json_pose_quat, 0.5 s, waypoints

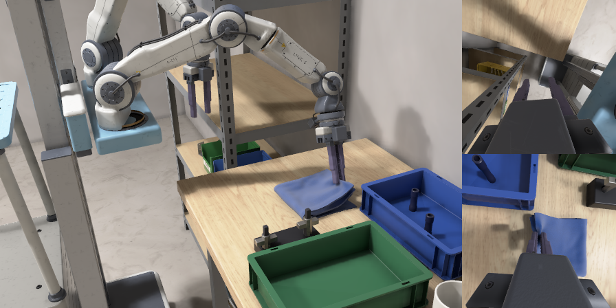R 770 -485 61, -7 -41 -91, -100 -1 8, 7. L 504 -157 184, -5 -3 -100, -93 -37 6, 40. Camera 178 -1421 699, 27 85 -45, 94 -34 -6
{"right": {"position": [0.770, -0.485, 0.061], "rotation": [0.175, 0.701, -0.680, 0.123], "gripper": 0.007}, "left": {"position": [0.504, -0.157, 0.184], "rotation": [0.027, 0.829, -0.559, -0.011], "gripper": 0.040}}

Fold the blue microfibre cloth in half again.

{"right": {"position": [0.772, -0.485, 0.043], "gripper": 0.000}}
